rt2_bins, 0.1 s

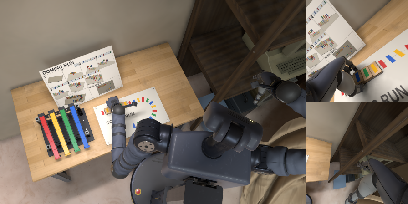R 350 -176 586, 0 0 -100, 100 0 0, 96, tips 15 -12 123, 21 106 124, 4 106 125, -13 107 122, -28 104 102. L 355 448 18, 0 0 -100, -83 -55 0, 25, tips 15 -19 124, 15 -72 126, 6 -45 63, -10 -43 56, -22 -41 51. Base. Camera -185 245 1470, 39 -1 -92, 19 -98 9

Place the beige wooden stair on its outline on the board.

0 128 128 128 128 128 128 0 128 128 128 128 128 128 128 128 128 128 128 128 128 128 128 128 128 128 128 128 128 174 128 130 128 128 125 128 128 128 129 128 128 128 128 128 128 128 128 128
